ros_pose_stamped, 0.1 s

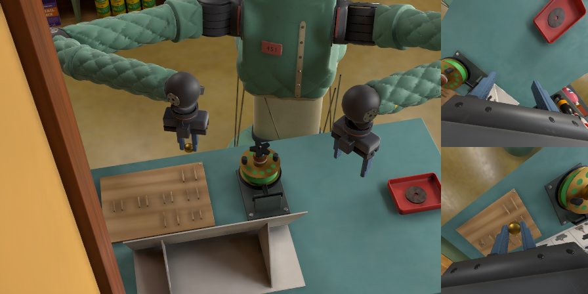R 645 -217 158, 0 0 -100, 1 100 0, 25. L 689 211 203, 0 0 -100, 61 79 0, 75. Camera 1808 105 1514, -65 -13 -75, -16 99 -4
right_pose: {position: {x: 0.6449, y: -0.2175, z: 0.1580}, orientation: {x: -0.007, y: -1.000, z: 0.001, w: 0.000}}
right_gripper: {position: 0.0245}
left_pose: {position: {x: 0.6888, y: 0.2114, z: 0.2032}, orientation: {x: 0.325, y: 0.946, z: -0.001, w: 0.000}}
left_gripper: {position: 0.0754}

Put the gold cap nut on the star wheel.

right_pose: {position: {x: 0.6423, y: -0.1945, z: 0.1742}, orientation: {x: 0.067, y: -0.998, z: 0.001, w: 0.000}}
right_gripper: {position: 0.0005}
left_pose: {position: {x: 0.6887, y: 0.2114, z: 0.2032}, orientation: {x: 0.325, y: 0.946, z: -0.001, w: 0.001}}
